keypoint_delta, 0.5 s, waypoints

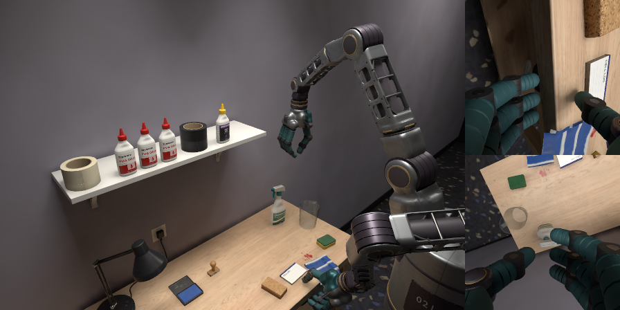R 333 674 1522, 0 100 0, -93 0 -36, 24, tips 0 -28 232, 37 25 235, 0 25 234, -37 25 234. L 390 1232 1071, -34 81 48, -46 -59 66, 62, tips 0 73 235, 37 -18 235, 0 -17 235, -37 -19 235. Camera 2103, 0 42 91, 100 1 0

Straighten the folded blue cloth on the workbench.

R500500500505500501496500498t500500500i500500500m500501501r500500500 L507521504484493501502507490t500514499i500502500m500501500r500503500
